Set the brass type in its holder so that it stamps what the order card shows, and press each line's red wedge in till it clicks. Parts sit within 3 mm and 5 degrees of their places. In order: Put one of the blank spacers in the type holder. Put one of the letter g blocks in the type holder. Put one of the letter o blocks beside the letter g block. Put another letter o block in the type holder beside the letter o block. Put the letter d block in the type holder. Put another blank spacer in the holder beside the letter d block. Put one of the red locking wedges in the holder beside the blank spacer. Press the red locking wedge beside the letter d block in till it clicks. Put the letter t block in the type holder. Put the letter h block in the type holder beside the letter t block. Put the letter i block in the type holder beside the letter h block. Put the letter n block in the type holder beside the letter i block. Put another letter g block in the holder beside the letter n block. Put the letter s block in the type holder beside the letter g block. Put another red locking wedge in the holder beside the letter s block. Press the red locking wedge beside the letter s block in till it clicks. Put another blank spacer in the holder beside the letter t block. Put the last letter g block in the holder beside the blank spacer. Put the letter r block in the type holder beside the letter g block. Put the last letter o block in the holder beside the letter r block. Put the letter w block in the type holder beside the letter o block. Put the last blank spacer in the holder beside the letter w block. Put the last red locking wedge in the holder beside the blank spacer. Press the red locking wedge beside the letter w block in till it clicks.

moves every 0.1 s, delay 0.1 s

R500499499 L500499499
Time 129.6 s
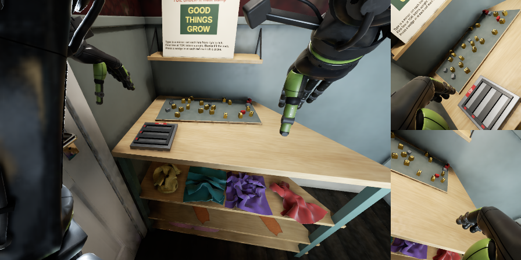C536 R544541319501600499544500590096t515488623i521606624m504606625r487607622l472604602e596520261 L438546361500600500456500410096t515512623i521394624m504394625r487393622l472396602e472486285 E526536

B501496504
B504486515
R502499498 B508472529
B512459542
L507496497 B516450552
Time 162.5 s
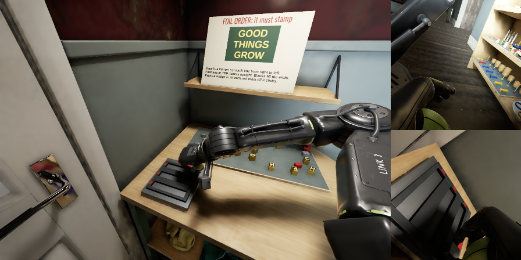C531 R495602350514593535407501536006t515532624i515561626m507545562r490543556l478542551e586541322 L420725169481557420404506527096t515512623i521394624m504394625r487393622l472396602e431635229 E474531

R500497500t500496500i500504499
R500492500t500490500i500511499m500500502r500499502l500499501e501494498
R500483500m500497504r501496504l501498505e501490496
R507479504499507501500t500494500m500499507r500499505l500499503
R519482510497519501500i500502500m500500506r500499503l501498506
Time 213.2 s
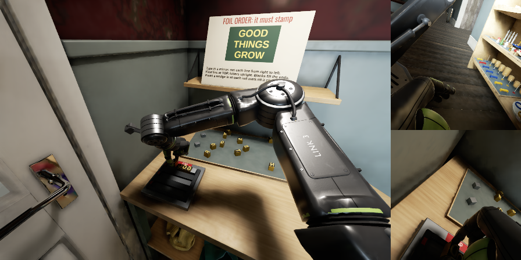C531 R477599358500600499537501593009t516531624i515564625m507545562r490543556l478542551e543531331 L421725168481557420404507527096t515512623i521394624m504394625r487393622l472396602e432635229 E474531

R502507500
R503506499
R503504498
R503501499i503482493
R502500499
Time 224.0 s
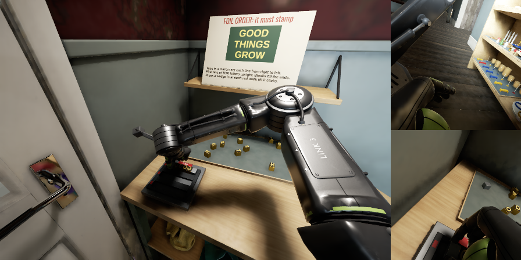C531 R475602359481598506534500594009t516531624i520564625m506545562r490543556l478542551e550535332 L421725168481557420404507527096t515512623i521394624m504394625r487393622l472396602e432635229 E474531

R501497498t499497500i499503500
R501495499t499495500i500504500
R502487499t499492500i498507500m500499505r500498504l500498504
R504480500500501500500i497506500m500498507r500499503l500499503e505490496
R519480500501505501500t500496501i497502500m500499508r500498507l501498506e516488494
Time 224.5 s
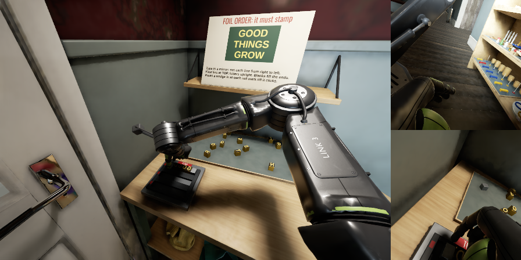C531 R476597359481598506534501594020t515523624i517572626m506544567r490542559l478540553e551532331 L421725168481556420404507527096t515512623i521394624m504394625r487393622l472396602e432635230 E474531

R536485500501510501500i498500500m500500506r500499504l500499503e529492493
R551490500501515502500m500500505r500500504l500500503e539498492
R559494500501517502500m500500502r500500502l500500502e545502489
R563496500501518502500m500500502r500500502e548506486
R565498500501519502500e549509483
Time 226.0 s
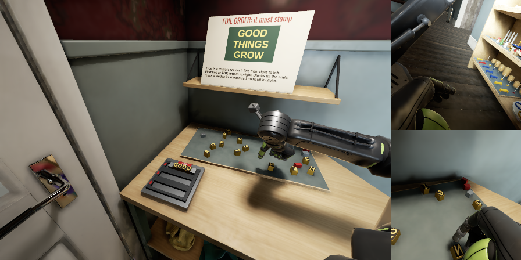C530 R571592361490594532597501526021t515521625i515572626m506543574r490540566l478539559e613558296 L420725169481557420404506527096t515512623i521394624m504394625r487393622l472396602e431635230 E474531

R553504501502517499500
R547505501502515499500
R539506501502512499500
R531507500502509499500
R520509500501507499500
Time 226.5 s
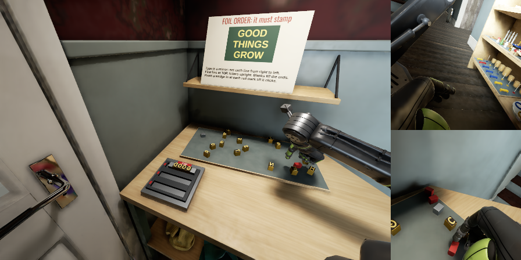C530 R596596361499593536600501501021t515521625i515572626m506543574r490540566l478539559e617566286 L420725169481557420404506527096t515512623i521394624m504394625r487393622l472396602e431635230 E474531

R511508500
R504505500500502500500
hold
hold
hold
hold
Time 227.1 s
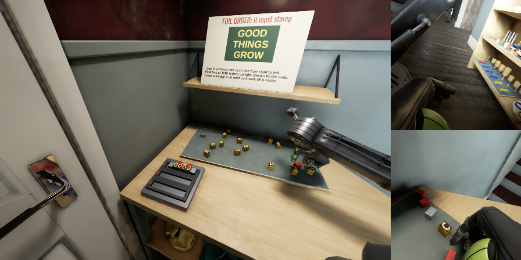C530 R599598361500593536600501497021t515521625i515572626m506543574r490540566l478539559e618567284 L420725169481557420404506527096t515512623i521394624m504394625r487393622l472396602e431635230 E474531

hold
R497499501
hold
R498499501
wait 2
R498507499
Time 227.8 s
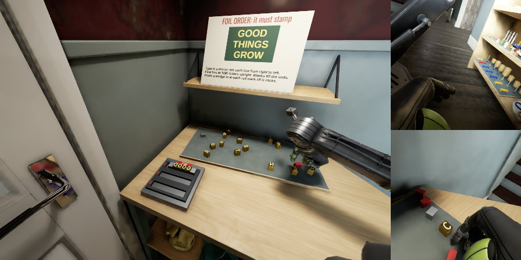C530 R599598362500593536600501497021t515521625i515572626m506543574r490540566l478539559e618567285 L420725169481557420404506527096t515512623i521394624m504394625r487393622l472396602e431635230 E474531

R498514497
R499514497
R500509499
hold
R499501500
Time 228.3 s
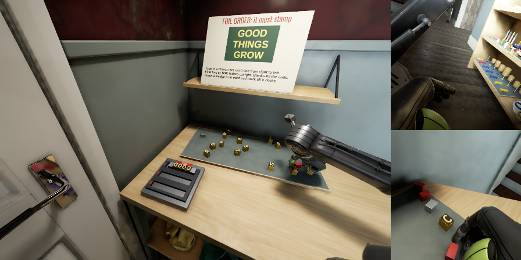C530 R599604361500593536600501497021t515521625i515572626m506543574r490540566l478539559e618567283 L420725169481557420404506527096t515512623i521394624m504394625r487393622l472396602e431635230 E474531

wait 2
Rt500506500i500494500
hold
Rt500506500i500494500
Rt500505500i500494500
Rt500505500i500495500
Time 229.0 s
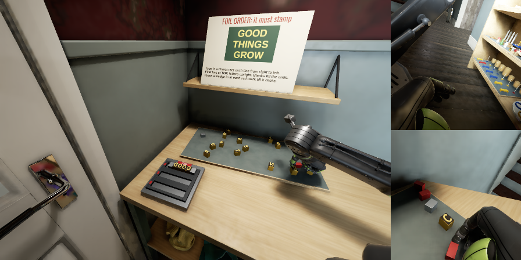C530 R598604361500593536600501497012t515528625i515566626m506543574r490540566l478539559e618567283 L420725169481557420404506527096t515512623i521394624m504394625r487393622l472396602e431635230 E474531

Rt500508498i501491498
R499499500t502521493i504479492m500500497r500500497l501500498
Rt503527489i505473488
Rt502522492i503478491m500500497r500500497l501501497
Rt502522492i503478492m500500497r500500497
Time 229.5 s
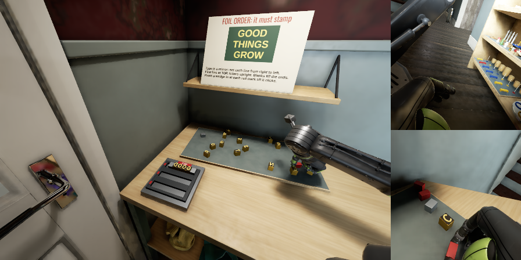C530 R598604361500593536600501497008t515530624i515562625m507544572r490540563l479540557e618567283 L420725169481557420404506527096t515512623i521394624m504394625r487393622l472396602e431635230 E474531

Ri504479492m500500497l500500498
Rt502522493m500500497r500500497l500500498
Rt502521494i503480493m500500497r500500497l500500498
R499497500t502519494i502481493m500500497l500501498
R498489500i502482494m500500497r500501497l500501498
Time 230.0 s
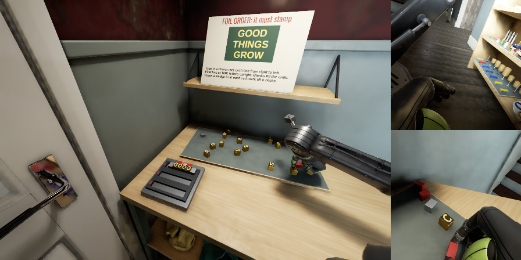C530 R599604361500593536600501497008t515530624i515563625m507544567r490540559l479540554e618567283 L420725169481557420404506527096t515512623i521394624m504394625r487393622l472396602e431635230 E474531

R496480500t502517495i503483495m500500497l500501498
R485475500500496500500t502516495i503484495l500501498
R472475500500492500500t502515495i503485495m500501498r500501499
R460479500500488502500t502513496i502486495
R453485501500486504500i501487496r499501499
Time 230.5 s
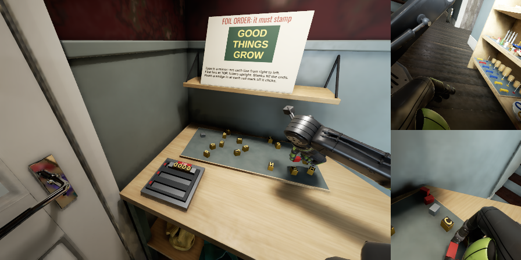C530 R590594360497593537600501505009t515530624i516563626m507544563r490541557l478542551e617564288 L420725169481557420404506527096t515512623i521394624m504394625r487393622l472396602e431635230 E474531

R449490501499484505500t501515496i501486496r499501499
R448494501499483505500t502518494i503483494
R449497501499483506500t502519494i503482494r500501500
R449498501498483506500t502517495
R448499501497482506500i502483494
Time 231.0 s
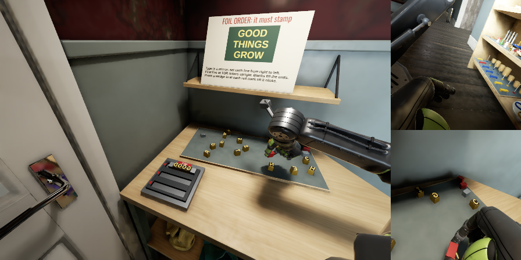C530 R563590361478592531593511534009t515530624i516563626m507545563r490542556l478542551e612557298 L420725169481557420404506527096t515512623i521394624m504394625r487393622l472396602e431635230 E474531

R447500501498482505500e486483519
R447500501498483504500e483480521
R447498501499484503500e479479523
R447498501500485501500e474478525
R446499502501486499500e469478527
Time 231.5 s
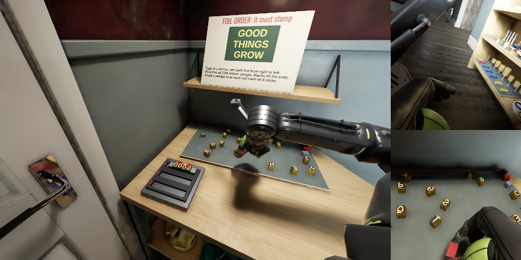C531 R534590361464591519577518561009t516530624i515563626m507545563r490543556l478542551e601546310 L420725169481557420404506527096t515512623i521394624m504394625r487393622l472396602e431635230 E474531

R446499501502486498500
R446498500503487497500
R446498500504487497500
R445498501505487497500
R445500500505488496500e453487520
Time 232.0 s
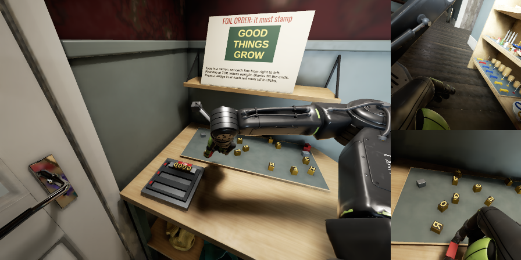C531 R505590361465592514560511579009t516530624i515563625m507545563r490543556l478542551e580537324 L420725169481557420404506527096t515512623i521394624m504394625r487393622l472396602e431635230 E474531

R446502499505488497500e453488516
R450503500505488498500e458492512
R455504500504489498500
R462505500503491499500
R469507499501492500500
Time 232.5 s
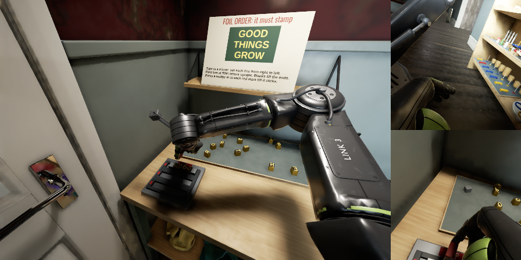C531 R478592361467593515543501590009t516530624i515563625m507545563r490543556l478542551e558534331 L421725169481557420404507527096t515512623i521394624m504394625r487393622l472396602e432635229 E474531

R479507500501494501500
R488507500501496501500
R495503500
R499501499500499500500
hold
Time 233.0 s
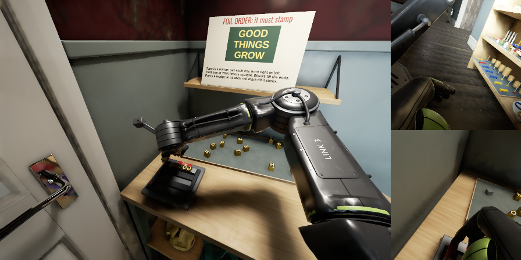C531 R470596361465593513535500594009t516530624i515563625m507545563r490543556l478542551e553536332 L421725168481557420404507527096t515512623i521394624m504394625r487393622l472396602e432635229 E474531

Rt500517495
hold
hold
R501498499
R502498499
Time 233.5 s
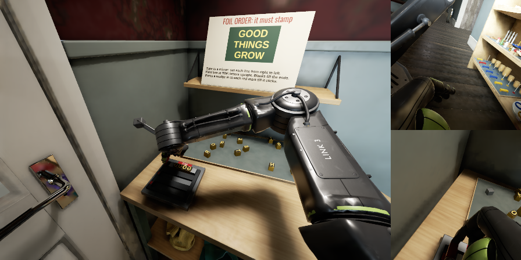C531 R470596361465593513535500594009t514530624i515563625m507545563r490543556l478542551e553536332 L421725169481557420404507527096t515512623i521394624m504394625r487393622l472396602e432635229 E474531

hold
hold
hold
R500505499500502500500
R500510499500503500500
R500510499e495502501
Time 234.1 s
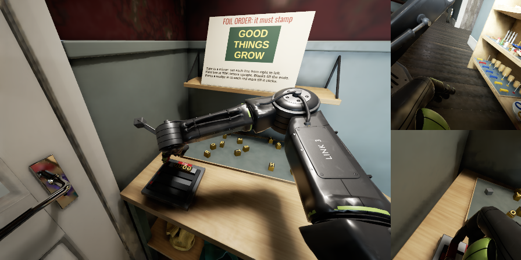C531 R470597361466593513537500593009t514530624i515563625m507545563r490543556l478542551e552537333 L421725169481557420404507527096t515512623i521394624m504394625r487393622l472396602e431635229 E474531

R500507499
R502504499
R503502499
R502502499t503517495
R501504500
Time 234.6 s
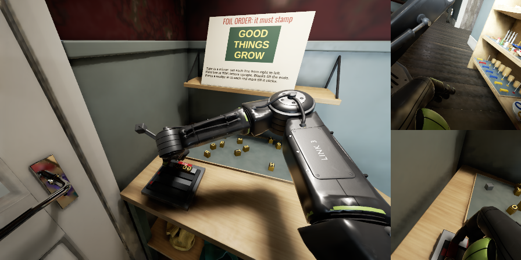C531 R471600361466593514537500593009t514530624i515563625m507545563r490543556l478542551e552538333 L421725169481557420404507527096t515512623i521394624m504394625r487393622l472396602e432635229 E474531

R500503500
R500502500
R500501499
R500501499
hold
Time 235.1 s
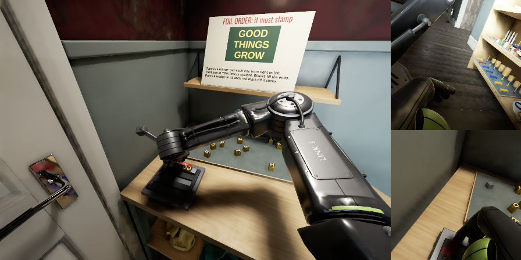C531 R471602361466593514537500593009t516530624i515563625m507545563r490543556l478542551e552538333 L421725169481557420404507527096t515512623i521394624m504394625r487393622l472396602e432635229 E474531

hold
Rt500509498i501491498
R500499499t500499500i500499500
R500496499t500498500i500502500
R500492499t500496500i500504500
R501489499t500494500i500506500m500500502r500499502l500499501
R501489499i500505500m500500504r500499504l501498505
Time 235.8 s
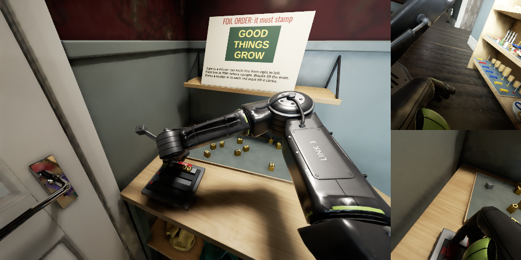C531 R471600361466593514537500593014t515527625i515566626m507545563r490543556l478542551e553537333 L421725168481556420404507527096t515512623i521394624m504394625r487393622l472396602e432635229 E474531

Rt500498500m500500506l500499503
Rm500500506r500499506l501498504
R500499500i500499500m499500506r500499505l501498503
Rm499500502r500499505
Rt500507500i500493500m500499504l500500503
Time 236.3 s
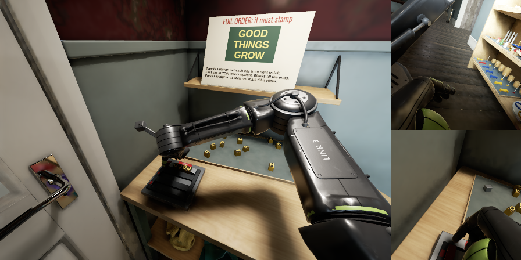C531 R471598361466593513538500593019t515523625i515570626m506544571r490541564l479539557e553537333 L421725169481557420404507527096t515512623i521394624m504394625r487393622l472396602e432635229 E474531

Rt500513500i501487500
R501500499r500500501
R501501499t500510498i501489497m500500499r500500499
R501502500t500503500i500497500m499500500r500500501
R500503500t501508497i502490497m500500499r500500499l500500499
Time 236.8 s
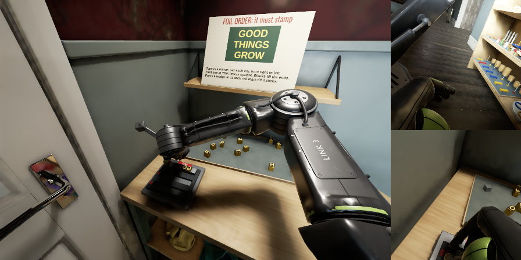C531 R471598360466593514537500593000t515537624i516555625m507543574r490540565l478539559e553537333 L421725169481557420404507527096t515512623i521394624m504394625r487393622l472396602e432635229 E474531

R500504500t500499501i500502501m500500501r500500501l501500500
R500505500
R500506500t499498501i499505501l500500501
hold
Ri498506501
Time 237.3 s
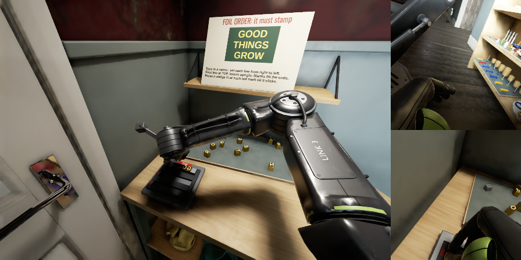C530 R471599361465593514538500593000t515536625i516554624m506543574r490540566l478539560e553538333 L421725169481557420404506527096t515512623i521394624m504394625r487393622l472396602e431635230 E474531

Ri498506502
Ri498507502
hold
R501507500i498508502
hold
R501508500i498509503
hold
Rt500501500i498510503
R501508500i498511502
hold
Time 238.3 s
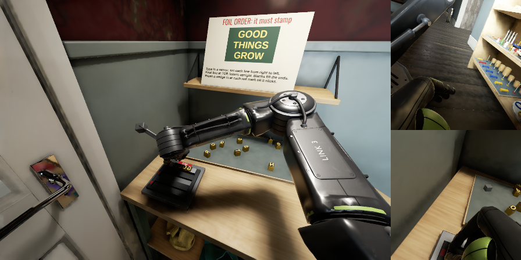C530 R471599361465593515537499593000t515536625i516555626m506543574r490540566l478539560e553538334 L421725169481557420404506527096t515512623i521394624m504394625r487393622l472396602e431635230 E474531

R501509500
R501510500
Re498500500
Rt500500499
Ri500499500
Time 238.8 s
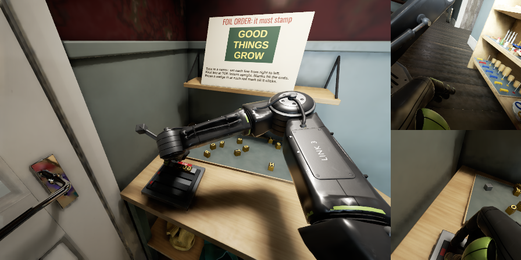C530 R471600361465593515537499593003t516536625i515564627m506544575r490540566l478539560e552537333 L421725169481557420404506527096t515512623i521394624m504394625r487393622l472396602e432635230 E474531

Rt499501499i500497500
Rt499499500
R500506499t500505499i502489497m500500499r500500499l501500499
R500508499t500507498i502487496m500500497r500500497l501501498
Rt501508498l501500497
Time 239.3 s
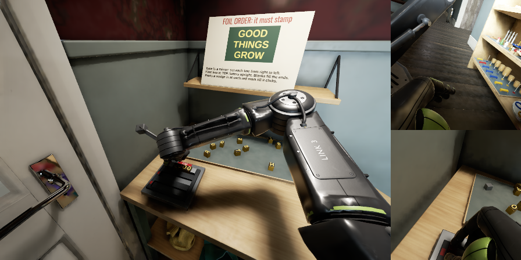C530 R471600361465593515538499593003t515535624i516562627m506544574r490540566l479539559e552537333 L421725169481557420404506527096t515512623i521394624m504394625r487393622l472396602e432635230 E474531

R500508499t501510497i501490497m500500497r500500497
Rm500500497r500500497l500500498
Rm500500497
Rt501509498i501492498
R500507499t500504499i500496499m500500501r500501500
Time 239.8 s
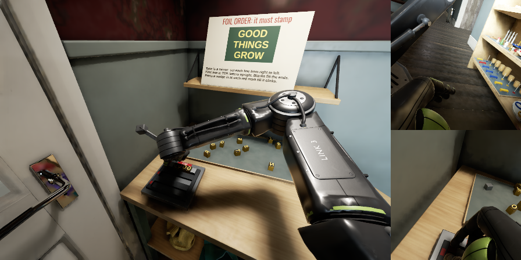C530 R471600361465593515538499593003t516534625i515561626m506544569r490540562l479539556e552537333 L420725169481557420404506527096t515512623i521394624m504394625r487393622l472396602e432635230 E474531

Rt500499500i500501500r500500501l500500501
R500506499t500497500i500503500
R500505499t500495500i500505500
R500503499t499487499i499512499m500500501r500500502l500500501
R500499499t500487500i499514499m500500502l500500502
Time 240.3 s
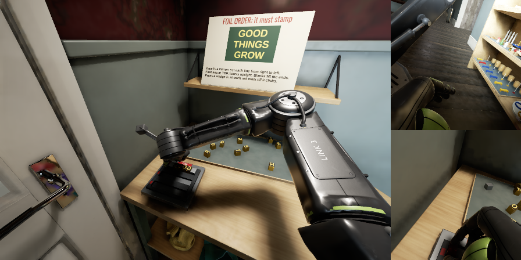C531 R471601361466593514538500593012t515528625i515567626m507544571r490540563l478539557e552537333 L421725169481557420404506527096t515512623i521394624m504394625r487393622l472396602e432635230 E474531

R501494500499499500500t500491500i499512499r500500502
R502491501499498500500i500503500m500500502r500500502
R501493500i500497500m500500502l501500501
hold
hold
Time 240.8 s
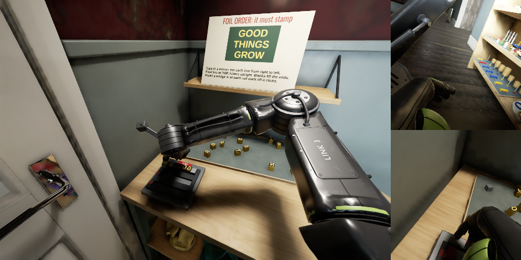C531 R471599361466593512536501593025t515519625i515575625m507544574r490540566l479539559e554537332 L421725169481557420404507527096t515512623i521394624m504394625r487393622l472396602e432635230 E474531

hold
R502501502493500503500t500502500i500499500
R502503503486500506500t500508499i501493499m500500499r500500499
R503505504484500506500t500502500i500498500m499500500r500500501
R502505502487500505500t500508499i501492499m500500499r500500499
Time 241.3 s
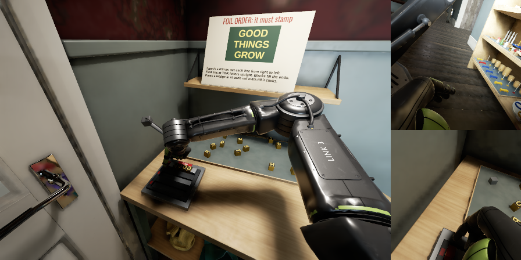C531 R472600361460592497535518592018t515524624i515570625m506544574r490540566l479539559e558539333 L421725169481557420404507527096t515512623i521394624m504394625r487393622l472396602e432635230 E474531

R500504501493500503500t500498500i500501500m500500501r500500501
R500502499
Ri499504501
hold
hold
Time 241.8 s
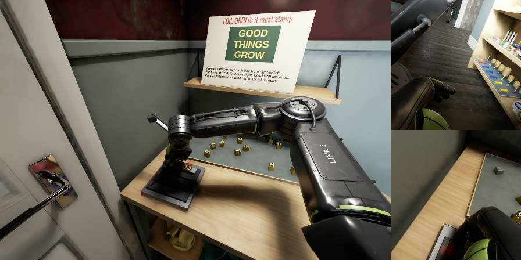C531 R472601361457590492535525590021t515522624i515572626m506544574r490540566l479539559e559541333 L421725169481557420404507527096t515512623i521394624m504394625r487393622l472396602e432635230 E474531

Rt500505500i500495500
R501498500i500494500
Ri500499500
Rt500503500
Rt500503500
Rt500503500
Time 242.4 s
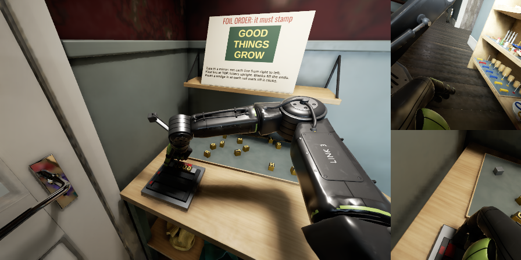C531 R472601362458590492535525591014t515528624i515570626m506544574r490540566l479539559e560541333 L421725169481557420404507527096t515512623i521394624m504394625r487393622l472396602e432635230 E474531

Rt500499500i500497499
Rt500504499i501493499m500500499r500500499
Rt500509497i501488497m500500497r500500497l500500498
Rt501514496i502484496
Ri502486496m500500497r500500497l500500497
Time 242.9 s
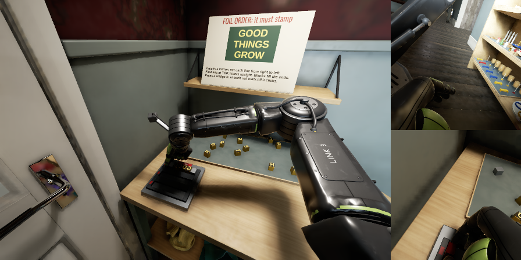C531 R472601362457590492535524591006t516532623i516564624m506544572r490540564l479539558e560541333 L421725168481557420404507527096t515512623i521394624m504394625r487393622l472396602e432635230 E474531

Rt500505499i501494499m500500498
R499501498t500501500i499500500m500500499r500500499l501500500
R498501498t500498500i499503500m500500502r500500502l500500502
R498501497t500497500i499504500m500500502r500500502
R498501496l500500501
